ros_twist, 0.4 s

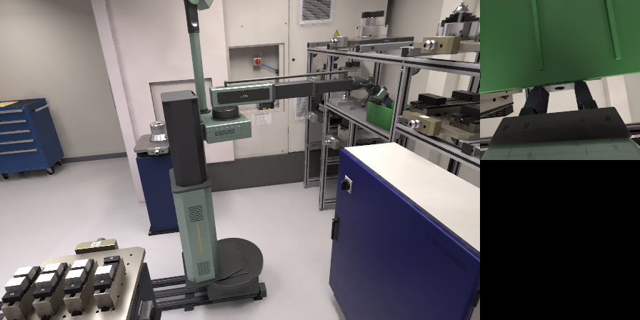R 983 -90 426, 74 -7 -67, 9 100 -1, 44. Base. Camera -262 -1461 836, 23 89 -40, 96 -27 -6

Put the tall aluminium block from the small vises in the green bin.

twist: {linear: {x: 0.041, y: -0.007, z: -0.073}, angular: {x: 0.08, y: 0.62, z: -0.03}}
gripper: {position: 0.035}
cmd_vel: {linear: {x: 0.000, y: 0.000}, angular: {z: 0.000}}
